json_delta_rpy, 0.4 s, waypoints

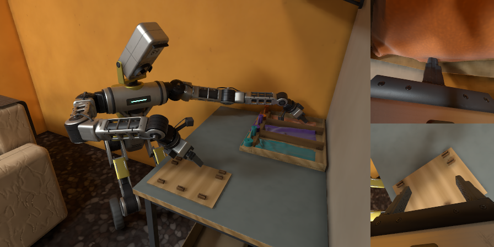R 509 64 850, -14 60 -79, 97 22 0, 100. L 382 874 765, 31 70 -64, -91 41 0, 0. Base. Camera 1123 -258 1321, -81 40 -44, 45 89 -1

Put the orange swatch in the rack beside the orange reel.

{"right": {"position": {"x": 0.1, "y": 0.3, "z": -0.2}}, "left": {"position": {"x": 2.6, "y": -6.6, "z": -2.0}, "rotation": {"roll": -0.2, "pitch": 0.1, "yaw": 0.0}}}
